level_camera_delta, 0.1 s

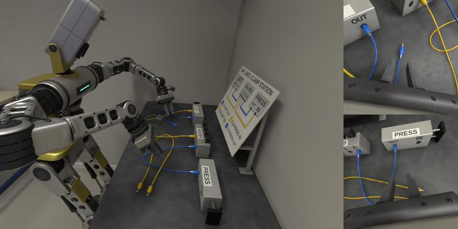R -21 435 529, 56 83 4, 7 0 -100, 28. L 14 511 1021, 37 82 -43, -76 0 -65, 28. Base. Camera 581, 2 45 89, 100 -5 0

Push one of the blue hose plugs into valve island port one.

R500500500 L505505495500500500500 B500500500
